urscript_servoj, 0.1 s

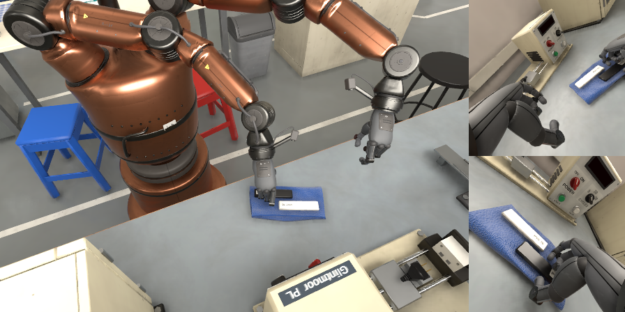R joints -63 111 -63 45 27 39 77, 541 239 9, 5 13 -99, 91 -42 0, 21, tips 13 15 91, 14 62 91, 5 37 62, -8 34 56. L joints 50 67 39 40 -14 61 -57, 579 446 120, -11 -23 -97, -91 42 0, 21, tips 13 -16 91, 14 -63 92, 5 -36 62, -8 -34 56. Torso joints 159. Camera 881 20 670, -59 21 -78, 38 92 -4
servoj([-1.0931, 1.9303, -1.1064, 0.7797, 0.4769, 0.6881, 1.3437]) # right
rq_move(187) # right
set_thumb([0.013, 0.015, 0.091]) # right
set_index([0.014, 0.062, 0.091]) # right
set_middle([0.005, 0.037, 0.062]) # right
set_ring([-0.008, 0.034, 0.056]) # right
servoj([0.8651, 1.1679, 0.6843, 0.7005, -0.2454, 1.0561, -1.0035]) # left
rq_move(188) # left
set_thumb([0.013, -0.016, 0.091]) # left
set_index([0.014, -0.063, 0.092]) # left
set_middle([0.005, -0.036, 0.062]) # left
set_ring([-0.008, -0.034, 0.056]) # left
set_torso([0.159])

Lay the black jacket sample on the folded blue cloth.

servoj([-1.0912, 1.8735, -1.0160, 0.8135, 0.3454, 0.6692, 1.3830]) # right
rq_move(186) # right
set_thumb([0.013, 0.016, 0.091]) # right
set_index([0.013, 0.063, 0.091]) # right
servoj([0.8655, 1.1659, 0.6845, 0.7029, -0.2452, 1.0556, -1.0027]) # left
rq_move(186) # left
set_thumb([0.013, -0.015, 0.090]) # left
